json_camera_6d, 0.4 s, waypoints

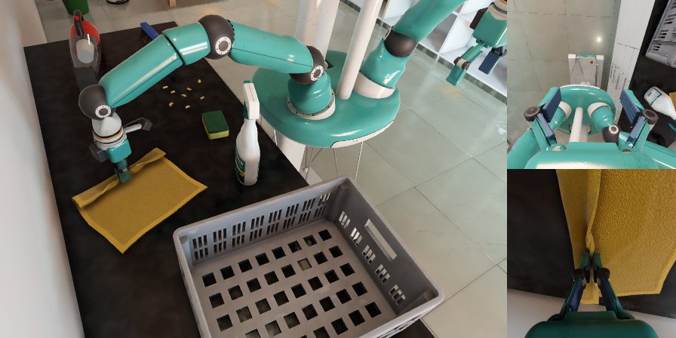R -341 14 866, -7 65 75, 74 54 -40, 4. L 457 -195 705, -6 66 75, -87 33 -36, 96. Camera 715, 6 -66 -75
{"right": {"position": [-0.341, 0.014, 0.866], "rotation": [0.664, -0.533, 0.525, 0.745, 0.537, -0.396], "gripper": 0.004}, "left": {"position": [0.457, -0.195, 0.705], "rotation": [0.487, 0.675, -0.554, -0.871, 0.329, -0.365], "gripper": 0.096}}

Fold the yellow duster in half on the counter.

{"right": {"position": [-0.339, 0.015, 0.865], "rotation": [0.664, -0.528, 0.529, 0.744, 0.537, -0.398], "gripper": 0.000}, "left": {"position": [0.457, -0.196, 0.704], "rotation": [0.487, 0.675, -0.555, -0.871, 0.328, -0.365], "gripper": 0.096}}
